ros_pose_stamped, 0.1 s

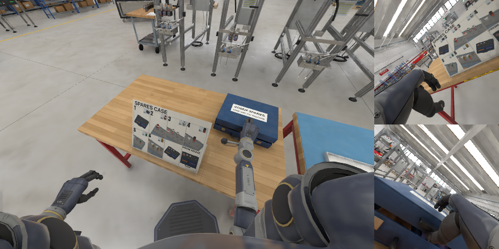R 493 -409 101, 60 -42 -68, 56 -39 73, 60, tips 15 9 124, 23 84 125, 6 84 125, -10 40 66, -21 39 60. L 277 338 138, 41 -9 -91, -88 20 -42, 31, tips 15 -24 124, 23 -69 125, 7 -70 125, -10 -40 66, -21 -39 59. Base. Head -8 52. Camera 105 -10 690, 61 -9 -79, -14 -99 0
right_pose: {position: {x: 0.4930, y: -0.4092, z: 0.1010}, orientation: {x: 0.812, y: 0.426, z: 0.185, w: 0.353}}
right_gripper: {position: 0.0599}
right_thumb: {thumb_x: 0.0148, thumb_y: 0.0092, thumb_z: 0.1245}
right_index: {index_x: 0.0234, index_y: 0.0842, index_z: 0.1252}
right_middle: {middle_x: 0.0060, middle_y: 0.0840, middle_z: 0.1255}
right_ring: {ring_x: -0.0098, ring_y: 0.0403, ring_z: 0.0663}
right_little: {little_x: -0.0215, little_y: 0.0390, little_z: 0.0597}
left_pose: {position: {x: 0.2772, y: 0.3383, z: 0.1381}, orientation: {x: -0.611, y: 0.761, z: -0.168, w: 0.137}}
left_gripper: {position: 0.0307}
left_thumb: {thumb_x: 0.0148, thumb_y: -0.0240, thumb_z: 0.1241}
left_index: {index_x: 0.0234, index_y: -0.0693, index_z: 0.1250}
left_middle: {middle_x: 0.0066, middle_y: -0.0701, middle_z: 0.1254}
left_ring: {ring_x: -0.0099, ring_y: -0.0404, ring_z: 0.0656}
left_little: {little_x: -0.0211, little_y: -0.0392, little_z: 0.0593}
base: {forward: 0.0000, left: 0.0000, turn_left: 0.000}
head: {pan: -0.139, tilt: 0.907}

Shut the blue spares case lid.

right_pose: {position: {x: 0.4936, y: -0.4102, z: 0.0975}, orientation: {x: 0.812, y: 0.425, z: 0.186, w: 0.353}}
right_gripper: {position: 0.0569}
right_thumb: {thumb_x: 0.0156, thumb_y: 0.0125, thumb_z: 0.1246}
right_index: {index_x: 0.0234, index_y: 0.0835, index_z: 0.1253}
right_middle: {middle_x: 0.0059, middle_y: 0.0842, middle_z: 0.1255}
right_ring: {ring_x: -0.0098, ring_y: 0.0405, ring_z: 0.0659}
right_little: {little_x: -0.0211, little_y: 0.0391, little_z: 0.0592}
left_pose: {position: {x: 0.2773, y: 0.3383, z: 0.1381}, orientation: {x: -0.611, y: 0.761, z: -0.168, w: 0.137}}
left_gripper: {position: 0.0308}
left_thumb: {thumb_x: 0.0149, thumb_y: -0.0238, thumb_z: 0.1241}
left_index: {index_x: 0.0233, index_y: -0.0691, index_z: 0.1254}
left_middle: {middle_x: 0.0066, middle_y: -0.0699, middle_z: 0.1247}
left_ring: {ring_x: -0.0100, ring_y: -0.0403, ring_z: 0.0653}
left_little: {little_x: -0.0216, little_y: -0.0395, little_z: 0.0591}
base: {forward: 0.0001, left: 0.0000, turn_left: 0.000}
head: {pan: -0.141, tilt: 0.906}
